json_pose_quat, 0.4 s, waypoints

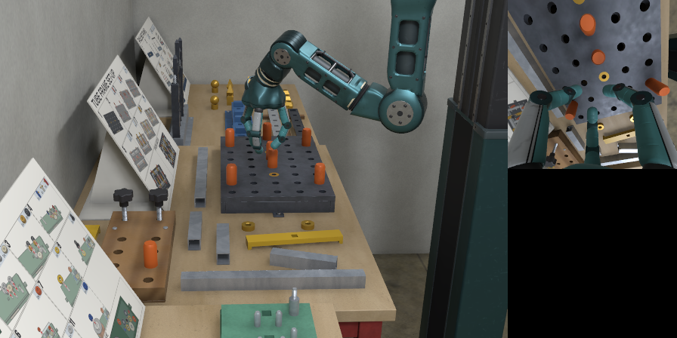R 343 -139 78, 1 -2 -100, -66 75 -2, 38, tips 0 -28 153, 24 14 153, -23 14 152. Base. Camera 425 1305 599, -4 -93 -37, -100 4 1
{"arm": {"position": [0.343, -0.139, 0.078], "rotation": [0.002, -0.352, 0.936, -0.009], "gripper": 0.038, "thumb": [0.000, -0.028, 0.153], "index": [0.024, 0.014, 0.153], "middle": [-0.023, 0.014, 0.152]}, "base": [0.000, 0.000, 0.000]}

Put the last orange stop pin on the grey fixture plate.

{"arm": {"position": [0.423, 0.004, 0.078], "rotation": [0.002, -0.554, 0.832, -0.006], "gripper": 0.037, "thumb": [0.000, -0.027, 0.152], "index": [0.024, 0.013, 0.152], "middle": [-0.023, 0.013, 0.152]}}
